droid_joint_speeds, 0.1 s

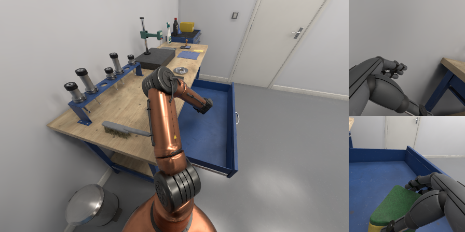R joints 38 36 -74 115 147 35 -67, 14 -742 890, 41 -50 -77, -70 -70 8, 77, tips 13 -9 104, 17 80 105, 3 82 105, -11 78 102. L joints -2 43 -23 103 -75 -60 107, 575 109 930, 6 -94 -34, -100 -6 -2, 81, tips 13 10 103, 18 -89 104, 3 -89 105, -11 -90 102. Torso joints 29. Head -72 46. Camera 6 -77 1420, 22 -66 -72, -95 -31 0

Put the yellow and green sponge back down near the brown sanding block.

[-0.31, -0.32, -0.13, -0.04, -0.35, -0.17, -0.02, 0.23, 0.000, 0.000, 0.000, 0.000, 0.000, 0.000, 0.000, 0.000, 0.000, 0.000, 0.000, 0.000, 0.00, 0.01, 0.00, -0.01, 0.00, 0.01, 0.00, 0.00, 0.000, 0.000, 0.000, 0.000, 0.000, 0.000, 0.000, 0.000, 0.000, 0.000, 0.000, 0.000, 0.000, 0.00, 0.00]
